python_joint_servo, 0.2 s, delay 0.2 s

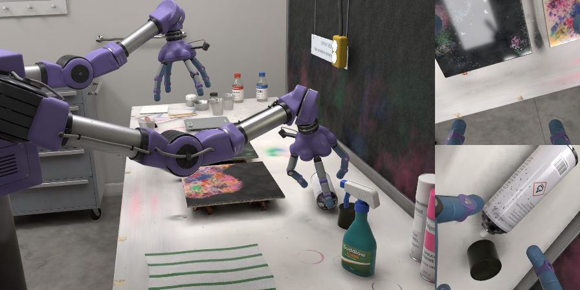R joints 59 13 43 38 -99 67, 849 -423 103, 34 -4 -94, 65 -71 27, 87, tips 0 -53 179, 143 0 160, 0 53 179, -143 0 160. L joints 80 -6 37 66 -148 152, 793 152 305, 5 -12 -99, -11 -99 11, 195, tips 0 110 179, 110 0 179, 0 -110 179, -110 0 179. Camera -296 -1204 692, 64 69 -33, 73 -69 -3
right.servo_j([1.029, 0.225, 0.754, 0.666, -1.733, 1.161])
right.gripper.move(0.087)
right.move_thumb(0.000, -0.053, 0.179)
right.move_index(0.143, 0.000, 0.160)
right.move_middle(0.000, 0.053, 0.179)
right.move_ring(-0.143, 0.000, 0.160)
left.servo_j([1.389, -0.106, 0.642, 1.155, -2.588, 2.659])
left.gripper.move(0.195)
left.move_thumb(0.000, 0.110, 0.179)
left.move_index(0.110, 0.000, 0.179)
left.move_middle(0.000, -0.110, 0.179)
left.move_ring(-0.110, 0.000, 0.179)

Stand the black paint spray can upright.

right.servo_j([1.085, 0.214, 0.533, 0.558, -1.511, 1.054])
right.move_thumb(0.000, -0.054, 0.179)
right.move_index(0.147, 0.000, 0.157)
right.move_middle(0.000, 0.054, 0.179)
right.move_ring(-0.147, 0.000, 0.157)
left.servo_j([1.388, -0.106, 0.643, 1.157, -2.589, 2.660])
